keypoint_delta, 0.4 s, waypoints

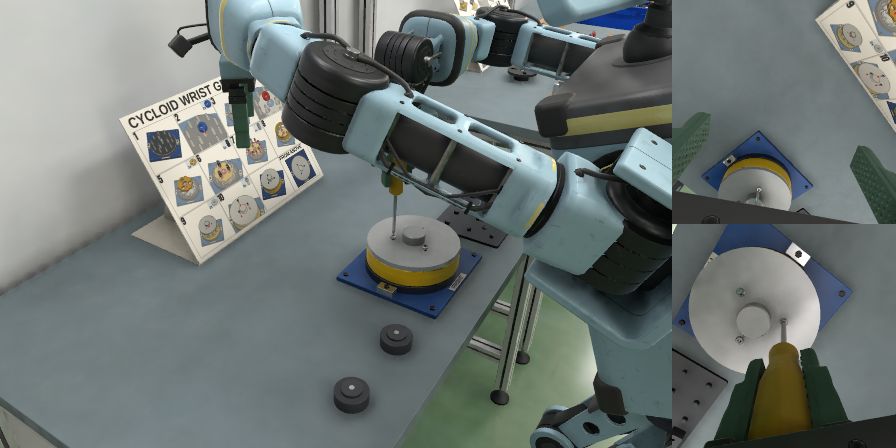R 102 493 908, 0 100 0, -96 0 -28, 27. L -145 386 889, 0 100 0, -7 0 100, 110. Base. Camera 688, 0 54 84, 100 0 0

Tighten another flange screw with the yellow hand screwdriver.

R499500499465500505534500496 L500501500 B500500500
